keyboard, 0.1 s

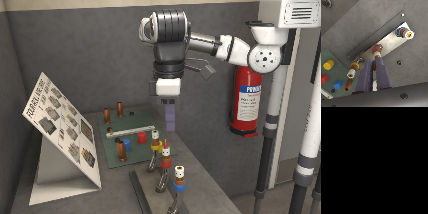R 16 272 548, 0 100 1, -11 1 -99, 8. Base. Camera 494, -1 38 92, 100 3 0

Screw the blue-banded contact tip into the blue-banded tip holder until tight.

> d4 r1 s21 q5 x3
